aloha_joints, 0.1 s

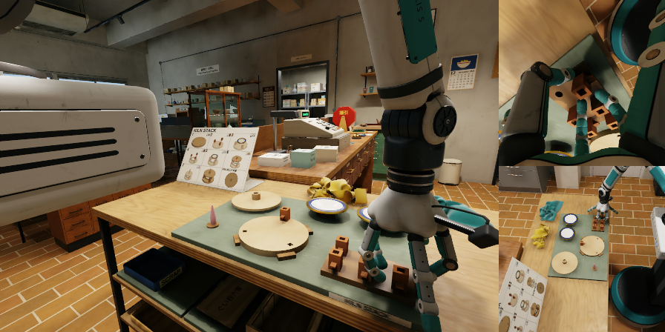R joints 37 49 107 0 24 -126, 456 -294 53, 0 0 -100, 2 100 0, 45, tips 0 -31 147, 113 -36 129, 18 24 147, -18 24 146, -112 -36 129. Torso joints 849. Base. Camera 40 -279 325, 81 54 -22, 55 -84 -4
[0.641, 0.853, 1.871, 0.004, 0.415, -2.201, 0.28, 0.000, -0.031, 0.147, 0.113, -0.036, 0.129, 0.018, 0.024, 0.147, -0.018, 0.024, 0.146, -0.112, -0.036, 0.129, 0.849, 0.000, 0.000, 0.000]

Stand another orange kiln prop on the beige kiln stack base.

[0.642, 0.853, 1.872, 0.004, 0.413, -2.202, 0.27, 0.000, -0.029, 0.147, 0.113, -0.036, 0.129, 0.017, 0.023, 0.147, -0.018, 0.024, 0.146, -0.112, -0.036, 0.129, 0.849, 0.000, 0.000, 0.000]
